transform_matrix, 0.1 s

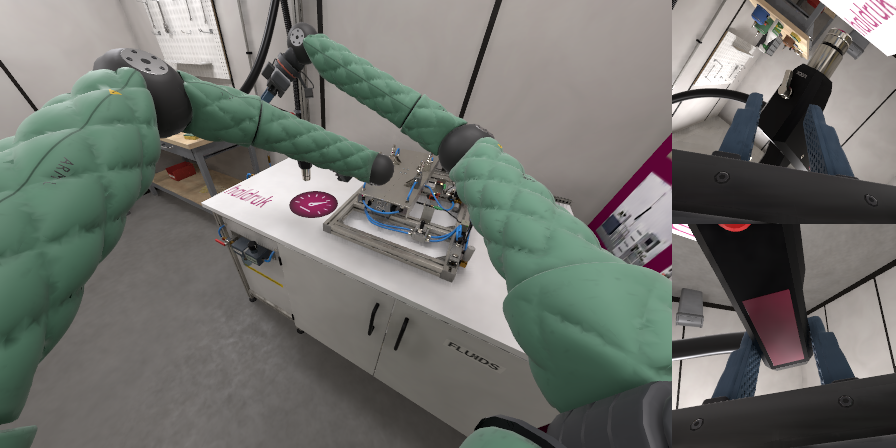R 939 19 452, 12 69 -71, -99 7 -10, 41. L 877 -188 286, 87 45 -19, -48 77 -42, 37. Camera 154 -24 601, 76 -19 -63, -24 -97 0
right matrix: 0.017 -0.993 0.117 0.939 -0.718 0.070 0.692 0.019 -0.696 -0.095 -0.712 0.452; gripper: 0.041
left matrix: 0.046 -0.483 0.874 0.877 -0.460 0.767 0.448 -0.188 -0.887 -0.423 -0.187 0.286; gripper: 0.037

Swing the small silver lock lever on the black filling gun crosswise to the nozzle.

right matrix: 0.055 -0.995 0.081 0.934 -0.710 0.018 0.704 0.016 -0.702 -0.096 -0.705 0.456; gripper: 0.031
left matrix: 0.068 -0.489 0.870 0.885 -0.590 0.683 0.430 -0.185 -0.804 -0.543 -0.243 0.287
